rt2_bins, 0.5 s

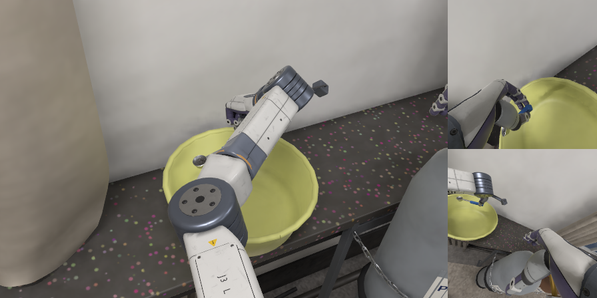R 503 -136 433, 0 0 -100, 100 0 0, 96, tips 15 -12 123, 21 106 124, 4 106 125, -13 107 122, -28 104 102. L 771 133 202, -2 11 -99, -94 -35 -2, 9, tips 15 -33 124, 24 -57 125, 7 -58 125, -10 -43 56, -22 -42 51. Base. Camera -10 330 919, 71 -14 -69, -13 -99 6

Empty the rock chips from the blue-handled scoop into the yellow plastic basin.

0 128 128 128 128 128 128 0 128 128 128 128 128 128 128 128 128 128 128 128 128 128 128 120 104 143 59 97 135 255 128 128 128 128 128 128 128 128 128 128 128 128 128 128 128 128 128 128
